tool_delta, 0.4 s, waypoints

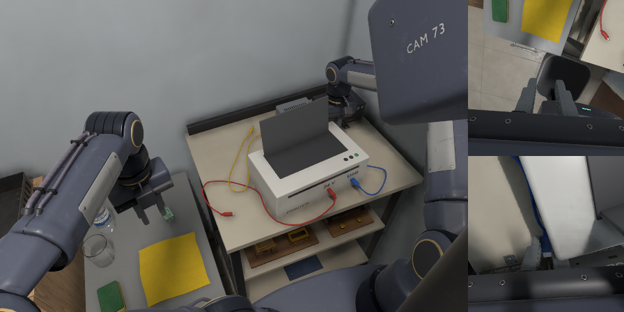R 259 772 797, 1 100 -4, -98 0 -18, 15. L -214 560 368, 0 100 -2, 86 1 52, 27. Base. Camera 825, -6 74 67, 100 9 0

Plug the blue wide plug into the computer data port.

R500500500500501500491 L502489498501500500500 B500500500
